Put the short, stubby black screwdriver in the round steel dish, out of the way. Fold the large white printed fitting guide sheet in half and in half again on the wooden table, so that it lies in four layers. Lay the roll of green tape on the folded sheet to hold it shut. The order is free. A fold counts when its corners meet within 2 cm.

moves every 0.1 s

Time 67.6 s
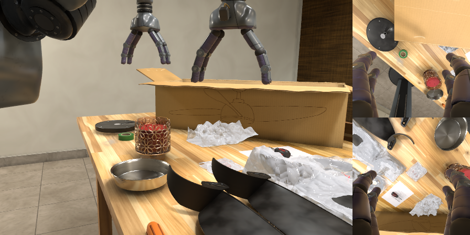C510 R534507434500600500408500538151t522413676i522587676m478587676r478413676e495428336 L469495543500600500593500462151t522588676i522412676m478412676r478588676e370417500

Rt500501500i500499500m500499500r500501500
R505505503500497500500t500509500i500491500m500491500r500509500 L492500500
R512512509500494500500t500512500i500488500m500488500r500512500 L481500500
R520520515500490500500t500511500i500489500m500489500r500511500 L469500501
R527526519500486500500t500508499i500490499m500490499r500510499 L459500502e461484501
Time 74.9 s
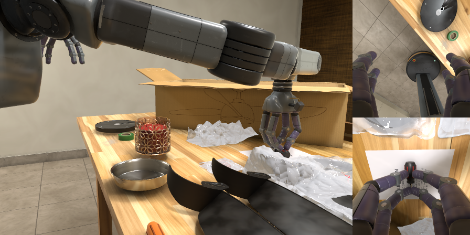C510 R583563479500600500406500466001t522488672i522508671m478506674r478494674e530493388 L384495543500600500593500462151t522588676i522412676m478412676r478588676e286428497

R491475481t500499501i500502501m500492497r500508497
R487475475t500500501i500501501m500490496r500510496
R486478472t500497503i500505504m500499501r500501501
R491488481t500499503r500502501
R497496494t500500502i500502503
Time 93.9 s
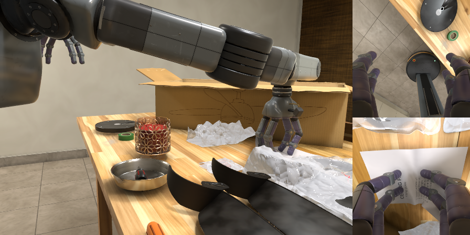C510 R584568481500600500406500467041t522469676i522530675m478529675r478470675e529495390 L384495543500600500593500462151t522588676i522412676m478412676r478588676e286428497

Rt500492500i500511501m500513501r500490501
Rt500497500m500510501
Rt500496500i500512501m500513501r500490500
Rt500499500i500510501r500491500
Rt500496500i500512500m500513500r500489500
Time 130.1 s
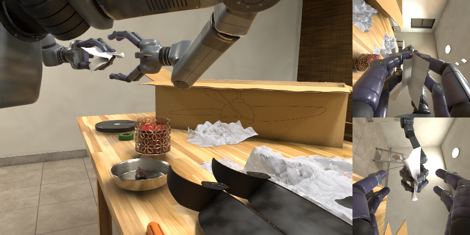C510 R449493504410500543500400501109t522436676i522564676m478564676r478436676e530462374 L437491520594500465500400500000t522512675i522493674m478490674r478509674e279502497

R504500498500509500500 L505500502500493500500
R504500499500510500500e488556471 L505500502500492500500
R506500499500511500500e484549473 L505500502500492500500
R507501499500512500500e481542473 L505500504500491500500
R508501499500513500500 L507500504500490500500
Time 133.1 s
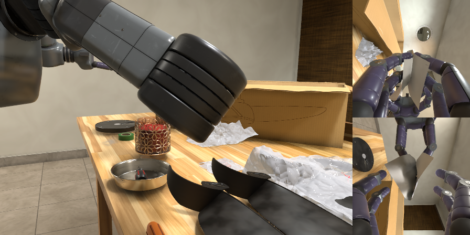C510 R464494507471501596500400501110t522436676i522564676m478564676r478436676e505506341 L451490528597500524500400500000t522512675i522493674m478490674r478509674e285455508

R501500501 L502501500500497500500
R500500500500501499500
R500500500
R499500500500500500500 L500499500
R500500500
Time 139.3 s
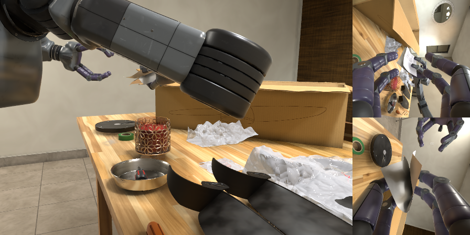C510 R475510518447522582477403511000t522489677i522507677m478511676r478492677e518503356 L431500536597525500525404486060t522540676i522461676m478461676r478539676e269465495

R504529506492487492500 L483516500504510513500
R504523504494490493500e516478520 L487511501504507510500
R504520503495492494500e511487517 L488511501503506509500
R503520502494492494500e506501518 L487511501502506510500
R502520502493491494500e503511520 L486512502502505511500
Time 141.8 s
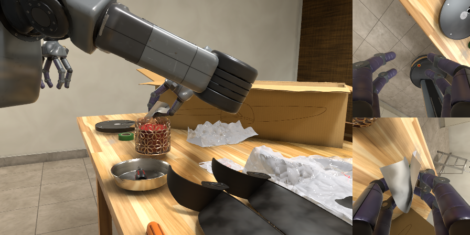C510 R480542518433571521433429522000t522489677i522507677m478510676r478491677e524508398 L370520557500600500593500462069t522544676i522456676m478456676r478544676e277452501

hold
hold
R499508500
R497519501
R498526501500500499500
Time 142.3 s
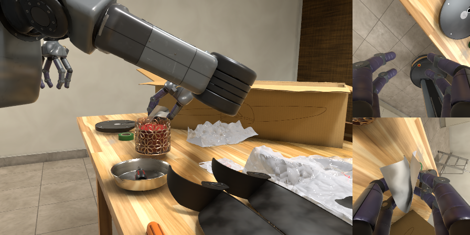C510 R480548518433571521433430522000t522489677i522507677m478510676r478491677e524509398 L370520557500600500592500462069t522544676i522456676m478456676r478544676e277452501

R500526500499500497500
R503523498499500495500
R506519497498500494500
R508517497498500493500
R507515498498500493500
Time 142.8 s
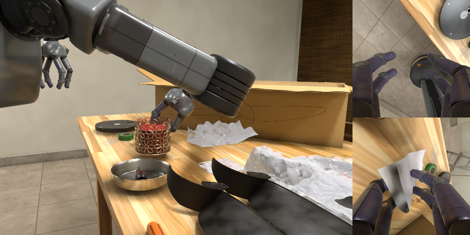C510 R483560517440578519426437524000t522489677i522507677m478510676r478491677e523510398 L370520557500600500592500462069t522544676i522456676m478456676r478544676e277452501

R505511499498500493500
R503507499497500493500
R501504499497500492500
R501503499498500492500
R502503499498500493500
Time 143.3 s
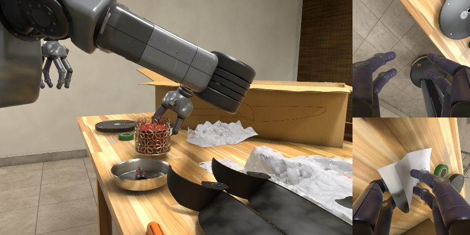C510 R485563516451586515418449526000t522489677i522507677m478509676r478491678e524508400 L370520557500600500592500462069t522544676i522456676m478456676r478544676e277452501

R502502499497500493500
R501502500497500492500
R501503500498500492500
R502503499498500493500
R502503499498500493500
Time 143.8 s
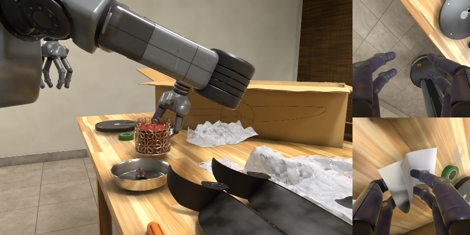C510 R486565516463592512412462528000t522489677i522507677m478509675r478491678e525507403 L370520557500600500592500462069t522544676i522456676m478456676r478544676e277452501

R502503500498500493500
R502503499498500494500
R501503499498500495500
hold
R501502500
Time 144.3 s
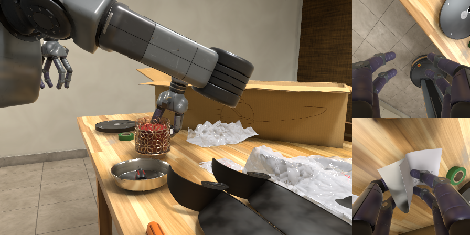C510 R487566516471595509409469529000t522489677i522507677m478509675r478491678e525506405 L370520557500600500592500462069t522544676i522456676m478456676r478544676e277452501

hold
hold
R500503499499500497500
R500503499498500493500
R500503499497499491500
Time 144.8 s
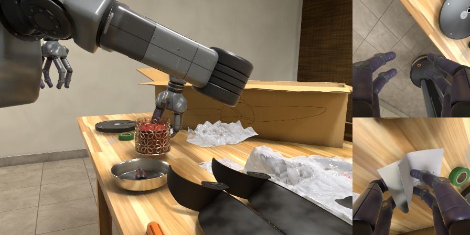C510 R487566516477597507408476530000t522489677i522507677m478509675r478491678e525506407 L370520557500600500592500462069t522544676i522456676m478456676r478544676e277452501

R500503500497499491500
R501503500497500491500
R501503499497500491500
R500502499497500490500
R500503499496500490500
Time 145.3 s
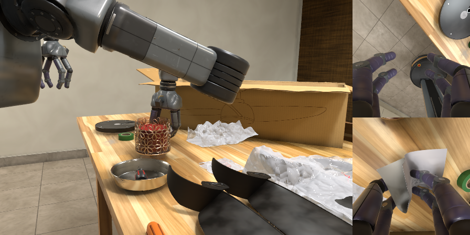C510 R488566515493600502405493530000t522488677i522506677m478509675r478491678e524505412 L370520557500600500592500462069t522544676i522456676m478456676r478544676e277452501

R500503500496500490500
R500503500497500490500
R499503500496500488500
R499503500495500486500
R498503500495500485500
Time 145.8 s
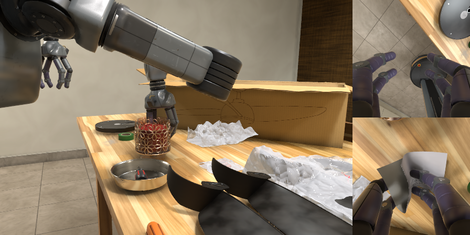C510 R488566515515599495406516530000t522488677i522506677m478508675r478490678e522504420 L370520557500600500592500462069t522544676i522456676m478456676r478544676e277452501

R498503500495500485500
R499503500494500485500
R499503500494500485500e491495525
R498504500495500485500e492489526
R498504500495500485500e491488526
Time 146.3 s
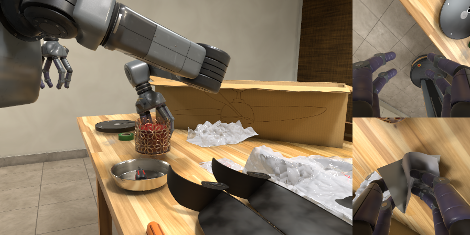C510 R488566515541590487414543528000t522488677i522506677m478508674r478490678e517502433 L370520557500600500592500462069t522544676i522456676m478456676r478544676e277452501

R499503500494500485500m500472485e489487528
R498503501494500485500e488486528
R498503501495500485500e486486528
R498504500495500485500e485481529
R498503500495500486500e484478529
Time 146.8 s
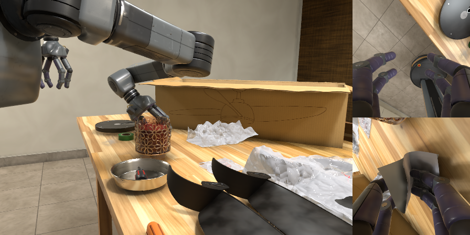C510 R487566516564574480430567523000t522488677i522506677m478507674r478490678e511493448 L370520557500600500592500462069t522544676i522456676m478456676r478544676e277452501

R498502500495500487500e483475528
R499502499495500488500e481476527
R499501500495501489500e480479524
R499501500496501491500e480484521
R500500500497500493500e484487516
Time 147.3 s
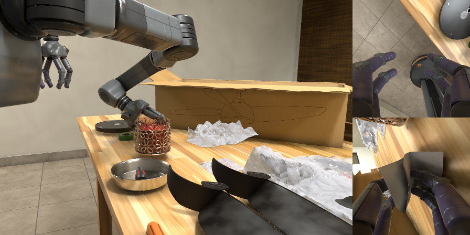C510 R487565516578558475445582518000t522488677i522506677m478507674r478490678e501481461 L370520557500600500592500462069t522544676i522456676m478456676r478544676e277452501

R500500499498500496500
hold
hold
hold
R502502500501500503500e503496498
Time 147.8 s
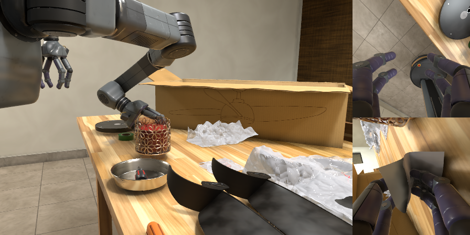C510 R487565516579556475446583517000t522488677i522506677m478507674r478489678e499480463 L370520557500600500592500462069t522544676i522456676m478456676r478544676e277452501

R503503499502500505500e506492496 L500501500
R504502499502500506500
R504503499502500507500e509493493
R504503499502500507500e510493492
R503503499501500507500
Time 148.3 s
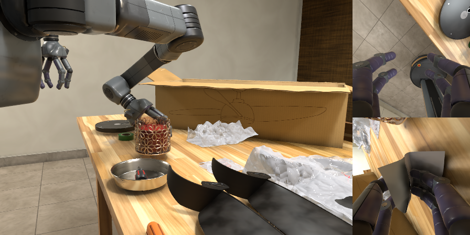C510 R488566515571567478436575520000t522488677i522506677m478507674r478489678e504475459 L370521557500600500592500462069t522544676i522456676m478456676r478544676e277452501

R503504499501500505500
R503504499501500504500
R503505498501500504500
R503506498501500504500
R504506499501500503500
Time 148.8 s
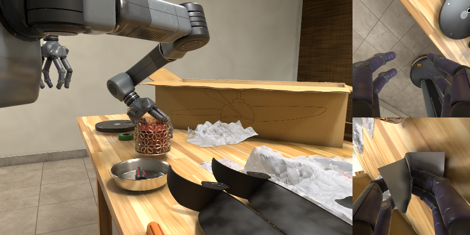C510 R489567515566572479431569522000t522488677i522506677m478507674r478489678e508475456 L370520557500600500592500462069t522544676i522456676m478456676r478544676e277452501

R504506499500500503500
R503506499500500502500
hold
hold
hold
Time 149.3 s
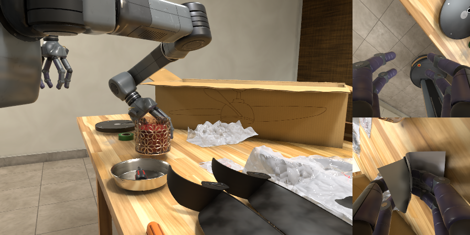C510 R489567515564574480429567522000t522488677i522506677m478507674r478489678e509475454 L370520557500600500592500462069t522544676i522456676m478456676r478544676e277452501

R502504499
R504502498500500501500t500522489i500471484m500476488r500532482
R505499498500500502500t500513494i500485492m500488495r500518490
R506497498501500504500t500499498i500505498m500505501r500499497
R505496498502500506500t500500499i500506499m500505502r500499498
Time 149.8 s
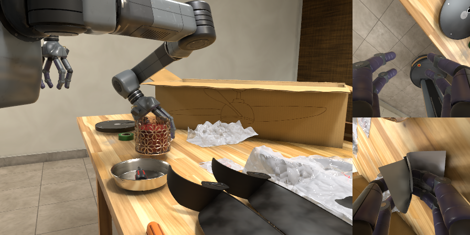C510 R491567514560577481426563523001t522488676i522508675m478508674r478489677e511474452 L370520557500600500592500462069t522544676i522456676m478456676r478544676e277452501

R504496498502500507500t500491499i500514499m500515502r500491498
R504497499502500508500t500495500i500509501m500509502r500494500
R505498499503500509500t500491500i500511501m500511501r500489500
R505499498503500509500t500497500i500504500m500504500r500495500
R505499498502500508500t500493500i500507500m500507500r500492500
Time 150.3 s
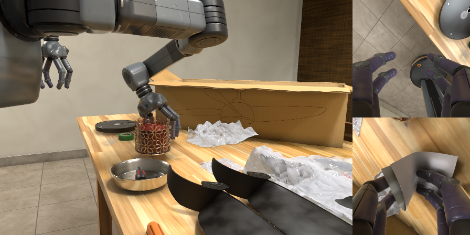C510 R493566514547587485417550526022t522479676i522521676m478521676r478479676e518473443 L370520557500600500593500462069t522544676i522456676m478456676r478544676e277452501

R505499498503500508500t500496500i500504500m500504500r500496500
R505499499503501508500t500493500i500508500m500508500r500493500 L500500500
R505499498502501507500t500496500i500505500m500505500r500496500
R505500498502500506500t500494500i500507500m500507500r500493500
R504500499502500506500r500496500
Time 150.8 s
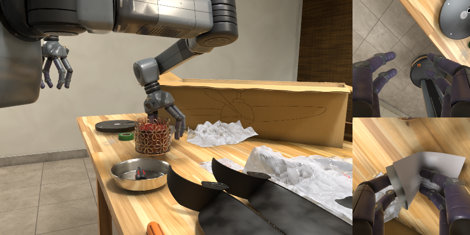C510 R495566513535593489411537528039t522471676i522529676m478529676r478471676e523473434 L370520557500600500592500462069t522544676i522456676m478456676r478544676e277452501

R504499499502500506500t500494500i500508500m500508500r500494500
R504498499502500505500
R503497498501500504500t500494500i500507500m500507500r500494500
R502495499501500504500i500503500m500503500
R501494499501500505500t500494500i500505500m500505500r500494500
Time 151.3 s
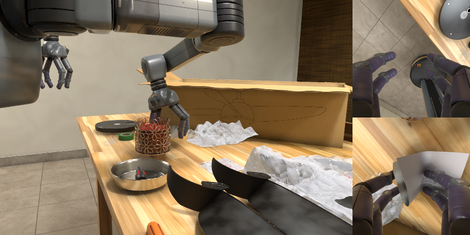C510 R496564513526596491409528529055t522463676i522537676m478537676r478463676e526473428 L370520557500600500592500462069t522544676i522456676m478456676r478544676e277452501

R499494499501500505500
R498494498502500504500t500494500i500506500m500506500r500494500
R498494498502500504500t500496500m500504500
R496495498501500504500t500494500i500506500m500506500r500493500
R495496498t500497500r500496500
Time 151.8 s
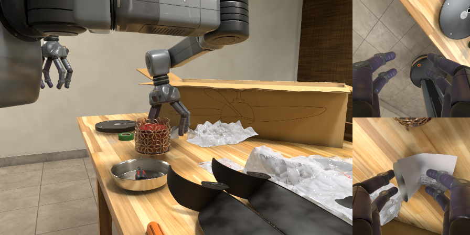C510 R495561512519598494407520530070t522455676i522544676m478544676r478456676e528473423 L370520557500600500592500462069t522544676i522456676m478456676r478544676e277452501

R494497498500500502500t500494500i500506500m500507500r500494500
R494498499501500502500t500497500m500504500
R494500498t500494500i500506500m500506500r500494500
R495500498
hold
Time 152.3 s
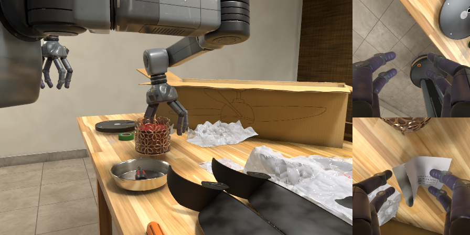C510 R492560511517598495406518530084t522448676i522551676m478551676r478449676e528473422 L370520557500600500592500462069t522544676i522456676m478456676r478544676e277452501

hold
hold
hold
hold
R495502501500498501500t500501500i500499500m500499500r500501500
R491504502500497501500
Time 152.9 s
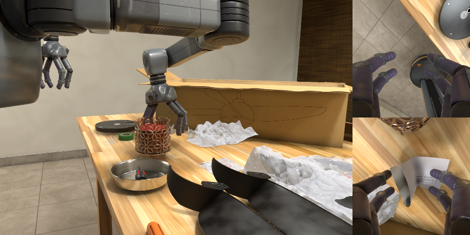C510 R490561511516599495406517528084t522448676i522552676m478552676r478449676e528473423 L370520557500600500592500462069t522544676i522456676m478456676r478544676e277452501

R492506503500497500500t500504500i500494500m500494500r500506500
R494508503500497499500t500503500i500497500m500497500r500503500
R496509502499498498500t500503500i500495500m500495500r500505500e497500508
R497509501t500503500i500498500m500498500r500501500e497498508
R498508501500500498500i500495500m500495500r500505500e498501505
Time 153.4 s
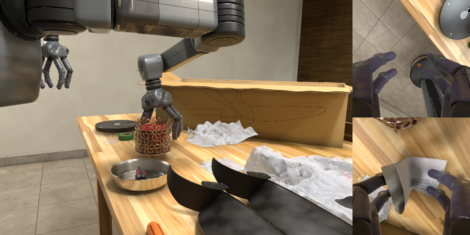C510 R488566512519598494405520525075t522453676i522547676m478547676r478453676e526474427 L370521557500600500592500462069t522544676i522456676m478456676r478544676e277452501

R498506500t500503500i500497500m500497500r500503500e498503504
R496503500500500499500i500496500m500496500r500504500
R496502500499500498500t500506499i500492499m500492499r500508499
R496501501499500496500t500505500i500497500m500497500r500504500
R496501501499500495500t500505500i500496500m500496500r500505500
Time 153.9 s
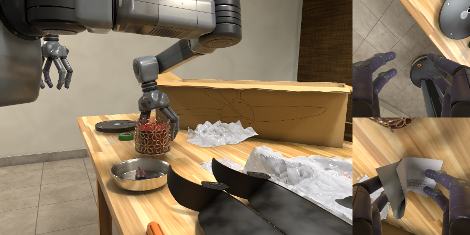C510 R486566513523597494406524525061t522459676i522539675m478539675r478461676e525474430 L370520557500600500592500462069t522544676i522456676m478456676r478544676e277452501

R495500501498500494500t500504501i500498501m500498501
R495500501498500494500t500501500r500503500
R495500501498500494500t500505499i500493500m500493500r500508499
R496500501498500494500t500505500i500496501m500496501r500505500
R496501501499500494500r500504500
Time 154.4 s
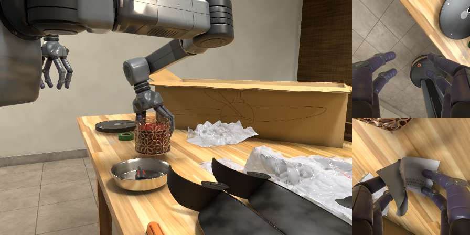C510 R483566513534594491409535524048t522465676i522532676m478531675r478467675e522474437 L370520557500600500592500462069t522544676i522456676m478456676r478544676e277452501

R497501501499500495500t500504501
R498501500t500502500i500497500m500497500r500504500
Rt500506498i500491498m500492498r500510498
R500501500t500501500i500501500m500502500r500501500
hold
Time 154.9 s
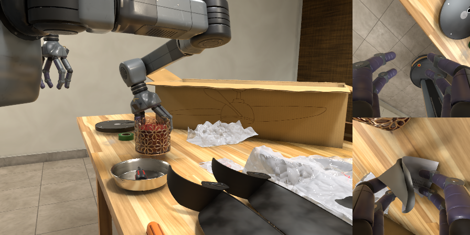C510 R483566514537592490411538523038t522470675i522527675m478527675r478471675e520474440 L370520557500600500592500462069t522544676i522456676m478456676r478544676e277452501

Rm500507501r500496501
Rm500506502
Ri500502501m500506502
Ri500502501
hold
Ri500502500m500505501
Rm500505501
Rm500506501
Ri500502500
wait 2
Ri500502501
hold
Rt500503500i500498501m500500501r500503500
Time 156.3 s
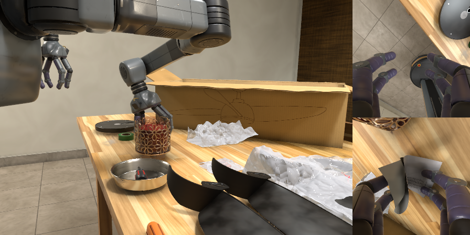C510 R483566514537592490411538524044t522469676i522532676m478532676r478468676e520474440 L370520557500600500592500462069t522544676i522456676m478456676r478544676e277452501

R498502500499500497500t500503499i500497499m500497499r500504499
R497502501498500495500t500503500i500498500m500498500r500502500
R496502501498500494500i500498500r500501500
R496502501499500495500t500504499i500495499m500496499r500505499
R497502501499500497500t500505500i500496500m500497501r500505500
